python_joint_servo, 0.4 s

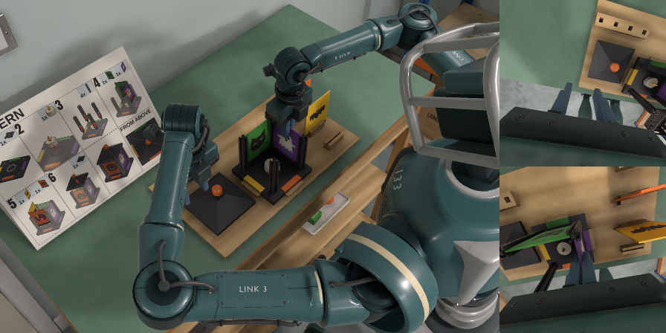R joints 95 23 -93 95 -86 88 -108, 459 -56 122, 1 0 -100, -1 -100 0, 2. L joints 102 53 -89 103 -81 98 -129, 450 244 190, 0 0 -100, -1 -100 0, 40. Torso joints 355. Base. Camera -59 594 1050, 43 -44 -79, -72 -70 -1
right.servo_j([1.664, 0.406, -1.627, 1.650, -1.494, 1.544, -1.893])
right.gripper.move(0.002)
left.servo_j([1.776, 0.921, -1.556, 1.806, -1.410, 1.713, -2.257])
left.gripper.move(0.040)
torso.move(0.355)
base.move(0.000, 0.000, 0.000)

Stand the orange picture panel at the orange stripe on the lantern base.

right.servo_j([1.669, 0.407, -1.622, 1.649, -1.488, 1.550, -1.893])
right.gripper.move(0.017)
